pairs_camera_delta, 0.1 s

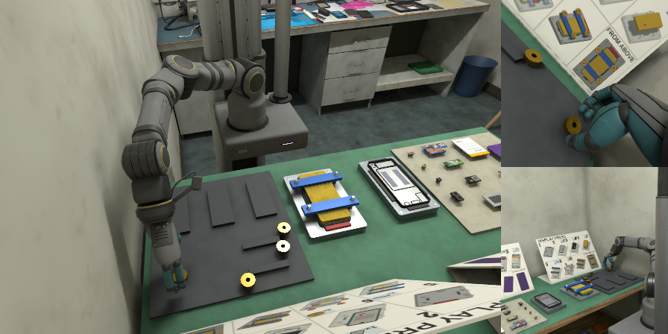R -135 195 542, 3 75 66, 23 64 -74, 40, tips 12 13 105, 18 65 105, 3 65 106. Base. Camera 1337, -4 -75 -66

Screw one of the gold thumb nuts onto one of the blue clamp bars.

position x=+0 y=+10 z=+9 grip=+1 thumb thumb_x=+0 thumb_y=+0 thumb_z=+0 index index_x=+0 index_y=-1 index_z=+0 middle middle_x=+0 middle_y=+0 middle_z=+0 | base forward=+0 left=+0 turn_left=+0.0
